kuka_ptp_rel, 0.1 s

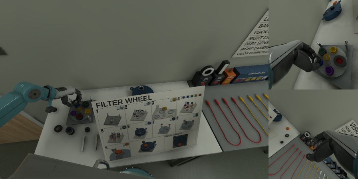R joints 41 56 4 99 70 -98 -12, 471 -438 343, 0 0 -100, 92 39 0, 34, tips 15 22 124, 24 71 125, 6 71 125. L joints -7 56 -3 106 61 -49 -11, 407 389 64, -1 -1 -100, -92 38 0, 27, tips 15 -26 124, 23 -69 125, 6 -67 125. Torso joints 370. Base. Head 10 52. Camera 122 13 619, 60 11 -79, 18 -98 0

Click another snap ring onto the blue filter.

R: GRIP(34.1)
L: PTP_REL {A1 0.07, A2 -0.05, A3 -0.08, A4 -0.12, A5 0.00, A6 0.04, A7 -0.08}
L: GRIP(12.0)
L: SET_thumb({thumb_x -0.4, thumb_y 4.0, thumb_z 2.0})
L: SET_index({index_x 0.7, index_y -2.2, index_z 1.3})
L: SET_middle({middle_x 0.1, middle_y -2.9, middle_z 1.1})
